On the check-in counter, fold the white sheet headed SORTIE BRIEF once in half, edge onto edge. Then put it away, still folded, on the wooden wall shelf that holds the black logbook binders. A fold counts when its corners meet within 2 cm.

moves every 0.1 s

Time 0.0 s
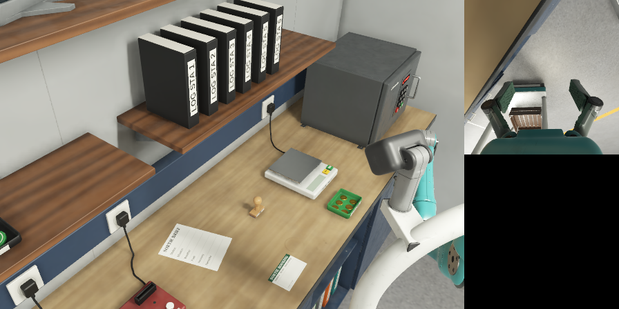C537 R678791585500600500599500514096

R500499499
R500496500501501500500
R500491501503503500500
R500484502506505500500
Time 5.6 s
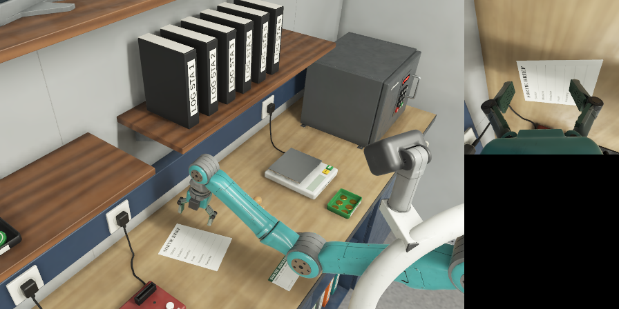C537 R467764509485599509592517466096

R487518461495498492500
R490513469496498494500
R494507479497499496500
R498503488
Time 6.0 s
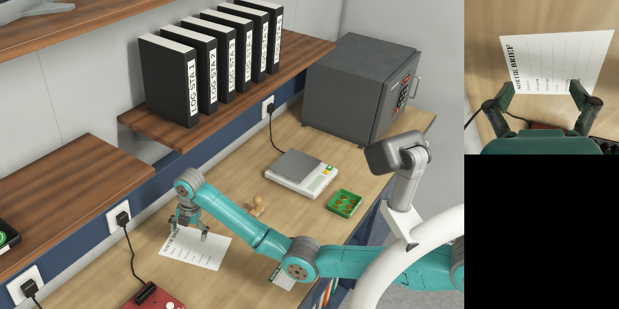C537 R463770497494600504594507467096

hold
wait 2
R501498499
hold
R502497498
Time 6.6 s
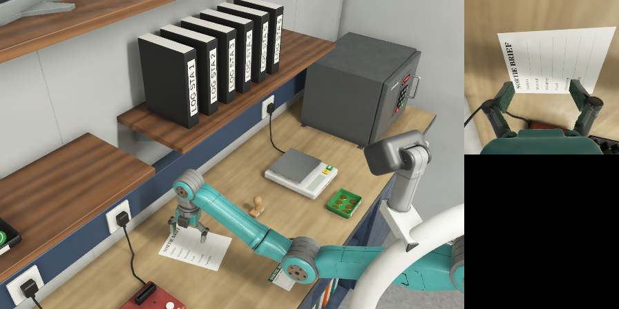C537 R462770497494600504594507467096

hold
hold
hold
R505505500499500499500
R509512500498500497500
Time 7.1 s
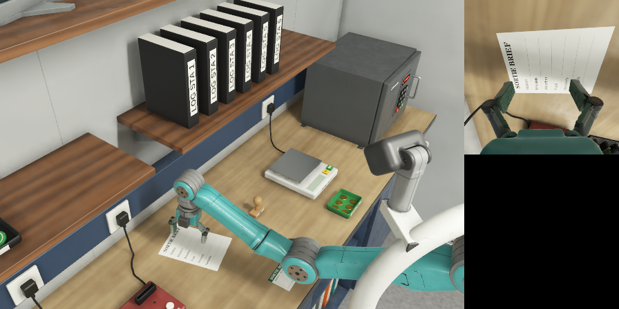C537 R463771497494600503594506467096

R511517500498500496500
R511519499498500497500
R510519499499500498500
R507515500
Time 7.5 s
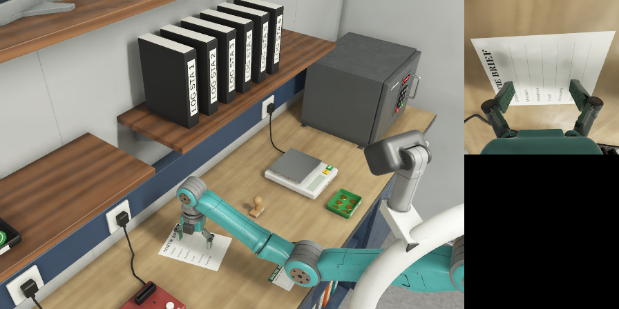C537 R467779497499600500594501467096

R503507500500500499500
hold
hold
hold
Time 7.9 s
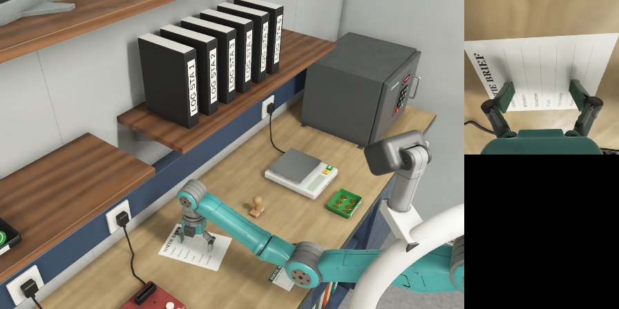C537 R468782497500600500594500467096

R501500499
R501502499
R501504499
R501504499
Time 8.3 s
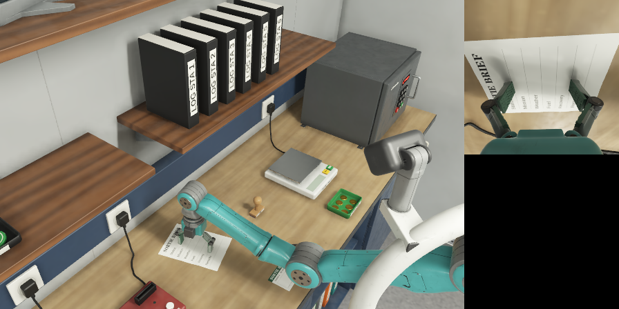C537 R468784497500600500594500467096

R501498499
hold
hold
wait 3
R502499499
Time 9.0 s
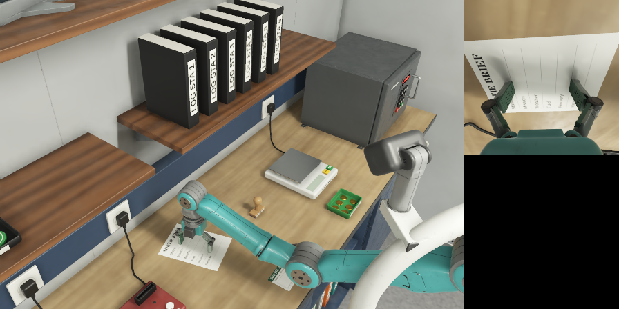C537 R468783497500600500594500467096

hold
R501500499500499500490
R501501499499499500490
R502501499499500500490
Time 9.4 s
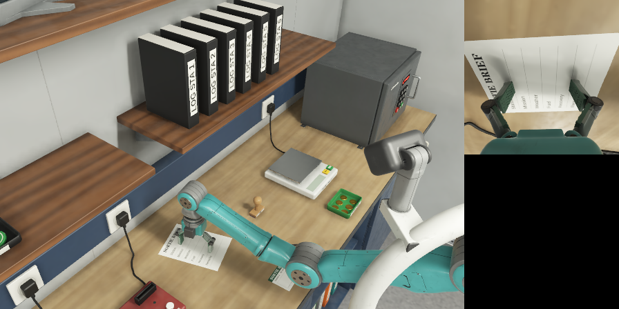C537 R468784497500600500595500468096

R502501499500500500500
hold
R501503499
R501503499500500500490
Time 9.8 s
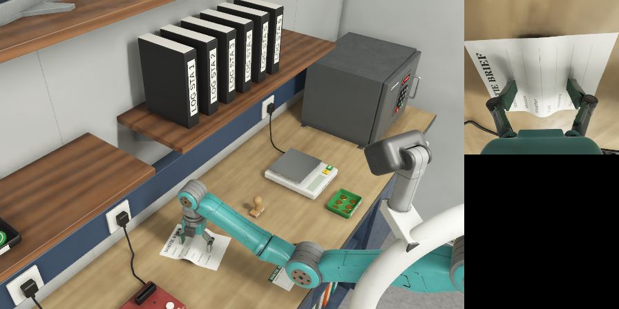C537 R468783497500600500595500468088

R501502499
R502503498500500500490
R502503498
R501503499500500500495
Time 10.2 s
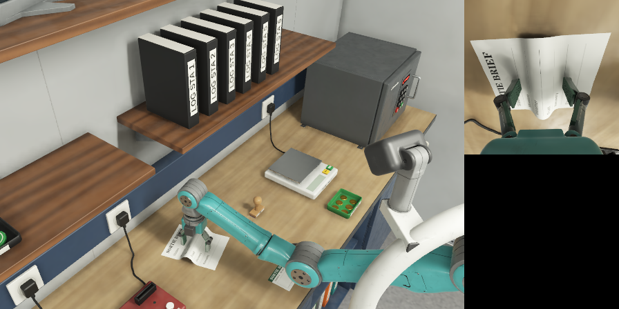C537 R468782497500600500595500467076

R501503499
R501502499500500500490
hold
R502503499500500500490
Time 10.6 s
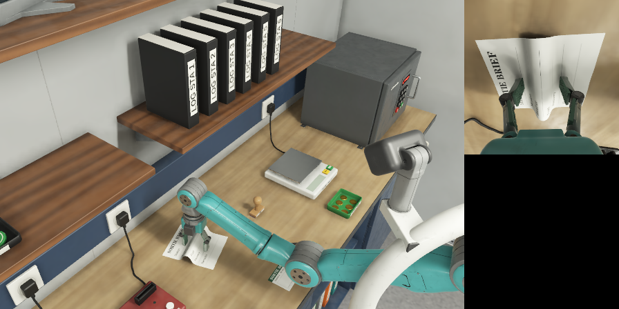C537 R468781497500600500595500467066

R502502499
R501502499500500500490
R501502499
R502502499500500500490
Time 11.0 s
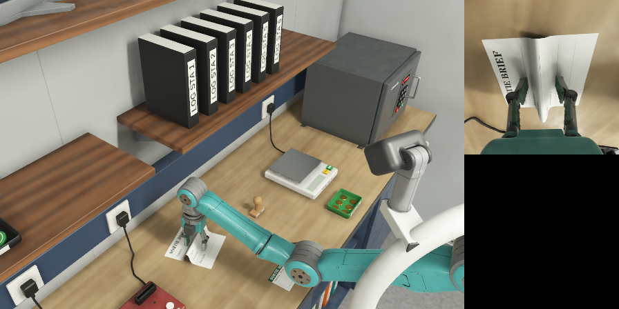C537 R468780497500600500595500467051

hold
R501502499500500500490
hold
R501501498500500500490
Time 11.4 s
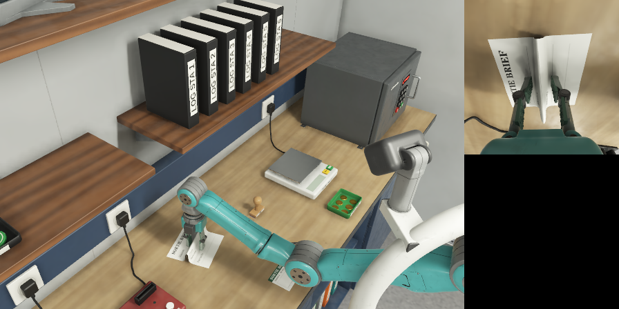C537 R468780497500600500595500467035

hold
R501502499500500500508
hold
hold
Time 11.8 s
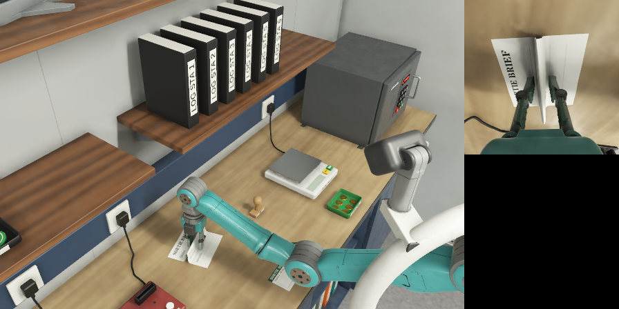C537 R468780497500600500594500467026

hold
hold
hold
R502501499499500500491
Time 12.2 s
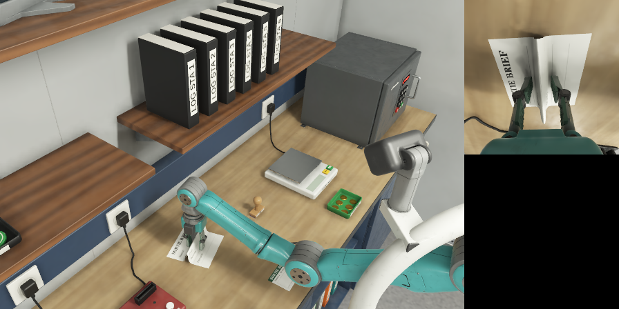C537 R468780497500600500594500467035

R502500499499500500490
R502499500500500500490
R502498500
R501495499500500500490
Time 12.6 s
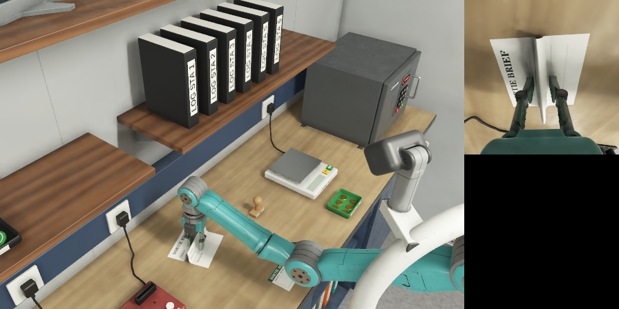C537 R468780497500600500594500467026

R501493499500500500490
R501491499500500500490
R501491499500500500492
R501489499500500500493
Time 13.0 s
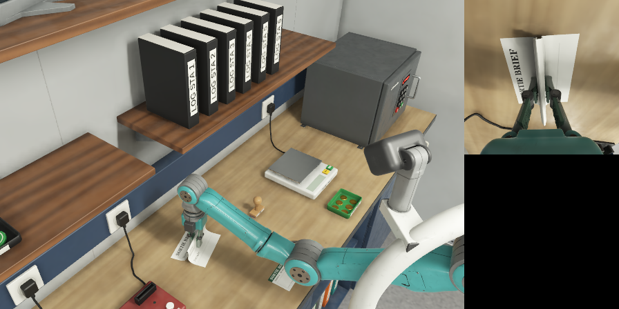C537 R468777497500600499594500467008

R501487499501500501500
R503483499503500505495
R505480497505500510500
R506476497507500513500
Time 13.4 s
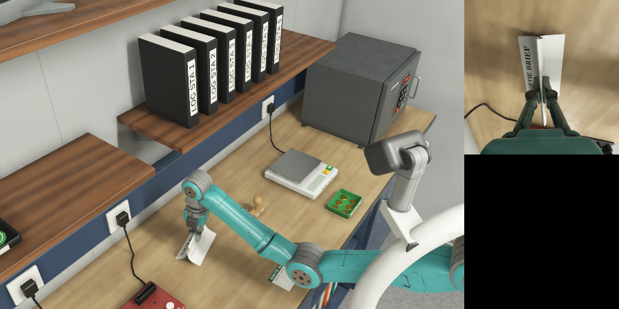C537 R469770497492600504594509467002

R506474496507500514500
R506474496507500513500
R506478497506500511500
R504486498503500507500
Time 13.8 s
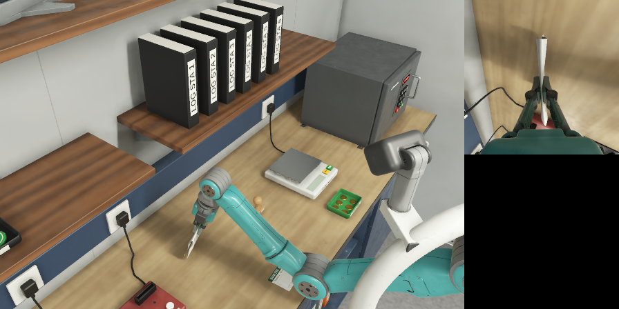C537 R472760496473595514590530469002

R502495499501500502500
hold
hold
R501496499500500501500
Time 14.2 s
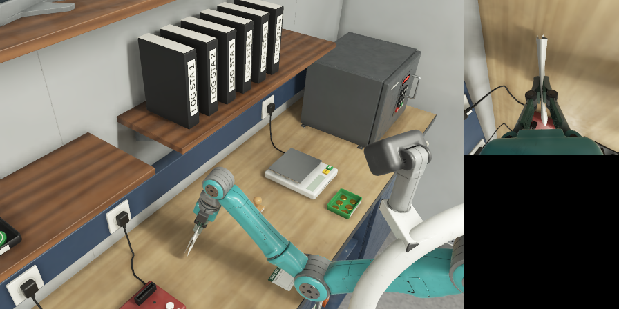C537 R472759496471595515590532470002

R503487498502501505500
R506476497504502509500
R508466496505503512500
R511461495506504515500
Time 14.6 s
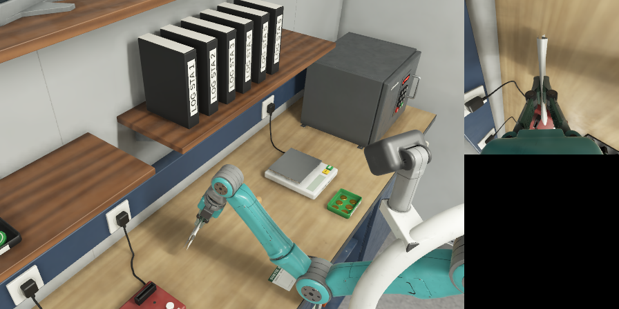C537 R474750495460590520584544469002

R518465495506505515500
R525473496506507514500
R532483496505510513500
R538491496504512512500
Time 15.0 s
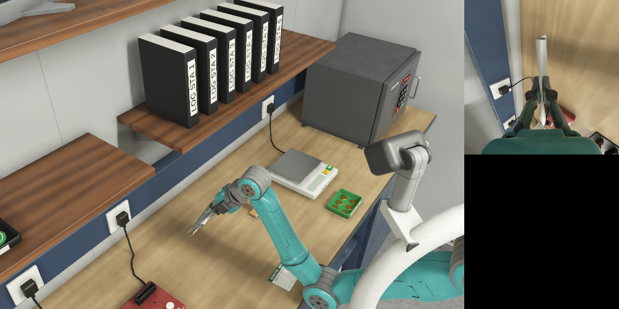C537 R484738493445577533569564465002

R539497498504512512500
R536504502505510511500
R530520509505506510500
R524535515506503509500
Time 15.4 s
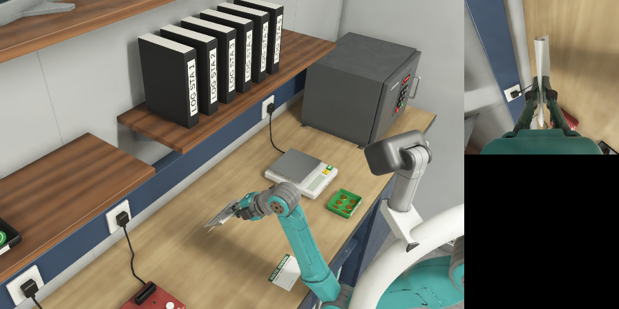C537 R499741494438564545551577462002

R520542518506501508500
R520543518506500508500
R520541516506500508500
R520539513505500506500
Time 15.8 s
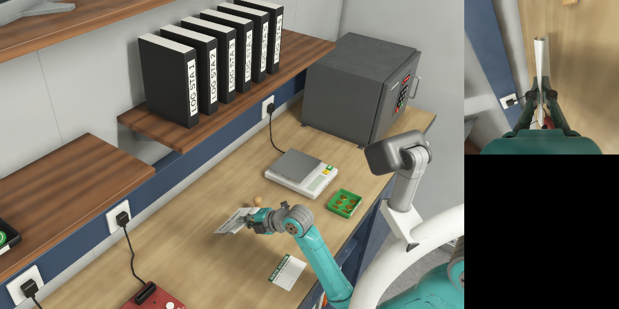C537 R508760503431552551541585468002

R519534505502500502500
R518528498498500497500
R517524494496500494500
R516522493495500493500
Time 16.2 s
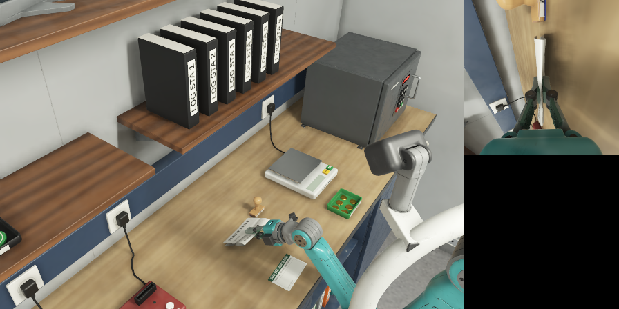C537 R516774503432554550543584467002

R512516494493500491500
R508509496491500488500
R505504497490500486500
R503501497489500486500
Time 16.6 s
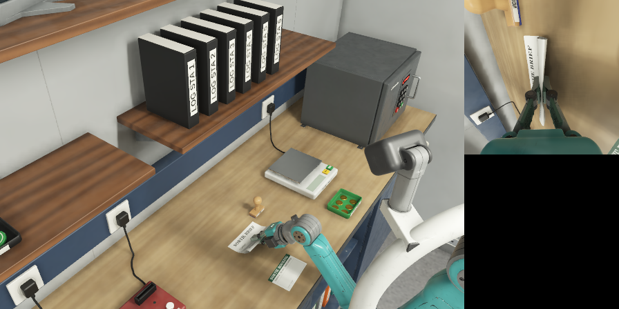C537 R520779502443570542556571458002

R503500497489500485500
R503499497489500485500
R503499497490500487500
R503500497493500490500
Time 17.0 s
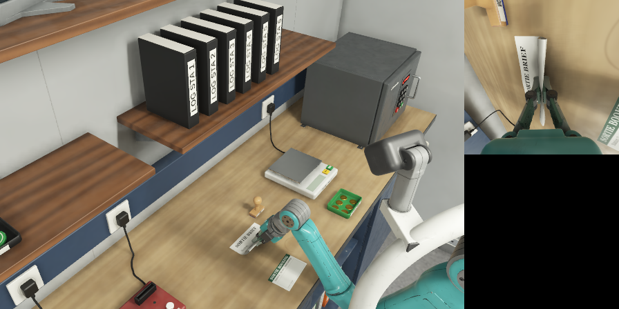C537 R521779501459586530569550448002

R502499498496500495500
hold
hold
R497496502501500501518
